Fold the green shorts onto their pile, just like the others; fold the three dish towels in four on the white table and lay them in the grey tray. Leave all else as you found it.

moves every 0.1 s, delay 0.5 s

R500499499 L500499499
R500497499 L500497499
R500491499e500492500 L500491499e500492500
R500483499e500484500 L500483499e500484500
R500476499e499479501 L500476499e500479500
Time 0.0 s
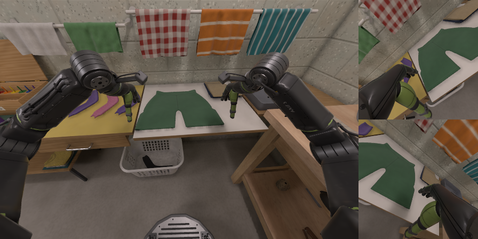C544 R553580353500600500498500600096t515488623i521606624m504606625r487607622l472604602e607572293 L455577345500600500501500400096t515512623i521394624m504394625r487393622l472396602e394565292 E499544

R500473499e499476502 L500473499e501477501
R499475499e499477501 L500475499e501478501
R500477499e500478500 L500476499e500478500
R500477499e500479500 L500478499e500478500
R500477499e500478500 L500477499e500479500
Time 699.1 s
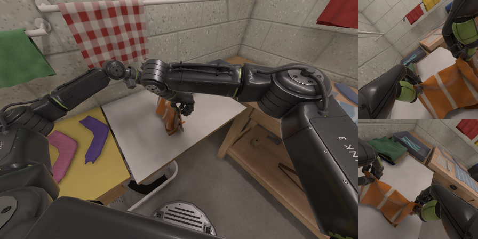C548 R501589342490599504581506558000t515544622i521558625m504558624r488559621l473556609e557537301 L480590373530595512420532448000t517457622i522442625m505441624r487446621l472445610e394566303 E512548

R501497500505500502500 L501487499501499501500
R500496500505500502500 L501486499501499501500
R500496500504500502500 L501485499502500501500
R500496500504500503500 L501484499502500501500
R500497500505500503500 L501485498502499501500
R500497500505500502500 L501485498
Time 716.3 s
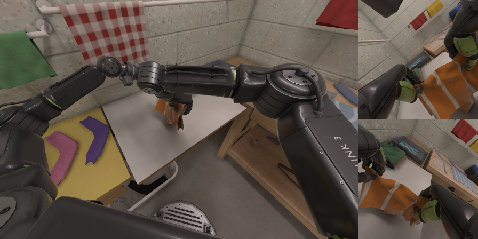C548 R500588344494599509582500557000t517542622i522558625m504557624r487553622l473554609e554537301 L480582373535592519423539450000t517457622i522442625m505441624r487446621l472445610e392564301 E512548

R502494498t500490500i500510500m500509500r500511500l500511500 L502492498502499501500
R503493498t500494500i500506500m500506500l501506500 L501492498502499501500
R503493498501500500500t500489500i500511500m500510500r500511500l501509500e501492498 L501492497502499502500
R502494497l500507500e500489497 L501493497502499502500
Rm500505500
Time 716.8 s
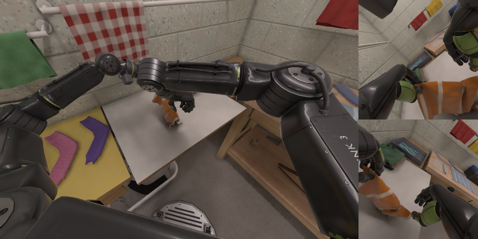C548 R501585343493599510582500557025t515527624i521567625m504567625r487565621l472568610e556535301 L480579373532592523422539450000t517457622i522442625m505441624r487446621l472445610e392563301 E512548

R501498498 L501498499
hold
hold
hold
R507494495502498502500t500499500m500501500r500501500l500501500 L500491496503501502500
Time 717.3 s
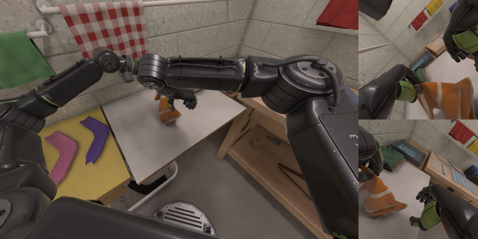C548 R501582343493599512582499557051t515514624i521580625m504580625r487581622l473582610e557532300 L480575372529592526422539450000t517457622i522442625m505441624r487446621l472445610e392561301 E512548

R513490492504495504500i500501500m500502500r500502500l500502500 L499483495506501504500
R517488490505493505500t500499500e530488494 L500480494508502505500
R518488490505492505500t500498500i500502500m500502500r500502500l500502500e531482490 L502481494508503506500
R519488491505492505500e533486489 L503484495507504505500
R520489490504491504500t500498500i500502500m500502500r500502500e535494489 L504487496506506505500
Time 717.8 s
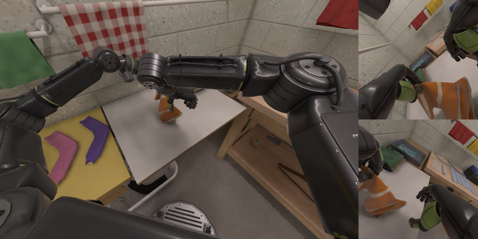C548 R502582342493599512582499557055t515512624i521582625m504582625r487582622l472584610e557532300 L480575372529592527422539450000t517457622i522442625m505441624r487446621l472445610e392561301 E512548

R523490490504490504500r500501500e538498488 L506489496505508505500
R526491489504489503500t500498500i500502500m500502500r500501500l500501500 L508489495505509505500
R529492488503488503500r500501500 L511489495505511504500
R531492486503487503500t500498500i500502500r500502500l500502499 L512490495505513505500
R533492487504487502500 L512491495505514505500
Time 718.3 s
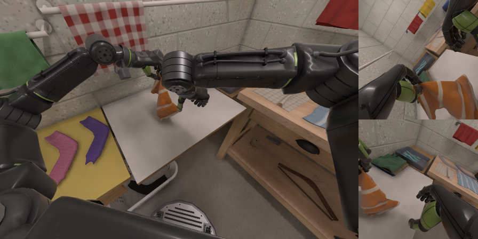C548 R510576338482596519573500568059t515510624i521584625m504584625r487585622l472587610e573526296 L480566371522590538416537460000t517457622i522442625m505441624r487446621l472445610e392558302 E512548

R535493487504486502500t500498500m500502500r500502500 L513491494505514505500
R535494489503485502500i500501500e546513462 L513492494505514505500
R535494491503485502500t500498500i500502500m500502500r500502500l499505499e544515458 L514493494505515505500
R533494494504485502500e537516458 L513494493504515504500
R530494498504486502500t500498500i500502500m500502500r500502500l499505498 L512494493504514504500
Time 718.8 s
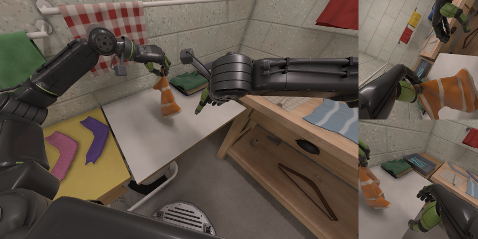C548 R524572332472594521556499583064t515507624i521586625m504586625r487587622l473588610e596527287 L485561369522588542407532482000t517457622i522442625m505441624r487446621l472445610e395557305 E512548

R526494503503486503500l500502499 L511494493505513504500
R522495507503486503500t500498500i500502500m500502500r500502500l500502499 L511494493505513503500
R520494511503486503500t500498500l501500500 L510494493505514502500
R519495512502486504500t500497500i500503500m500503500r500503500l500501500 L510495493505514502500
R519495512501486504500 L510496493505514502500e511496507
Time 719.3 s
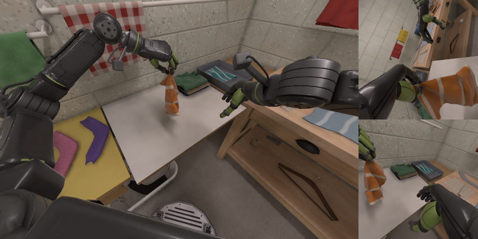C548 R540569328465592519535494594068t515505624i521588625m504588625r487589622l472590609e619534266 L491558366526586543403525507000t517457622i522442625m505441624r487446621l472445610e401555311 E512548

R519495512501487505500t500497500i500503500m500503500r500503500l500503499 L510495493505514501500
R517495512500487505500 L509495492504513500500
R516495512500487505500t500497500i500503500m500503500r500502500l500503499 L509496492504513500500
R515496512500488505500 L509497493504513500500
R514497512499488505500t500497500i500503500m500503500r500503500l500502499 L508497493504512500500
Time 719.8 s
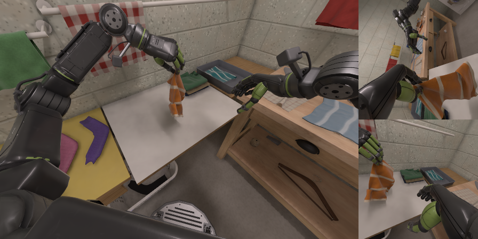C548 R553567333454588511507491599075t515502624i521592625m504592625r487592622l473593608e628542253 L497555363533584544408517536000t517457622i522442625m505441624r487446621l472445610e407555315 E512548

R513497513499488505500 L508497493504512499500
R512496512499489505500t500498500i500502500m500502500r500503500l500503499 L508498493503512499500
R510497511498490504500 L507499493503511500500
R509497511498490504500t500498500i500502500m501502500r500502500l499503499e491501518 L507498493503510499500
R508498511499491504500 L506498494503509499500
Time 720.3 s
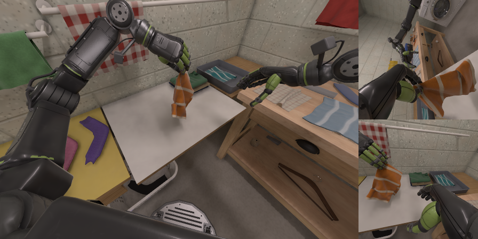C548 R562564340445583499484491598082t515498624i521595625m504595625r487595622l473596607e629546252 L503554359543580541420513559000t517456622i522442625m505441624r487446621l472445610e413554318 E512548

R507498510499493503500 L505499494502508499500
R504499505499496502500m500501500 L503500496501505500500
L500499498
hold
hold
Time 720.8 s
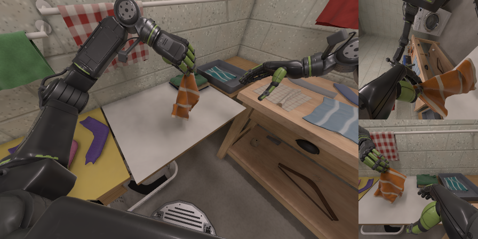C548 R568563346439578485466492594089t515495624i521599625m504598625r487599622l472599605e625549260 L507553356553577536434510574000t517456622i522442625m505441624r487446621l472445610e418555320 E512548

hold
R499499500
hold
L498500500
hold
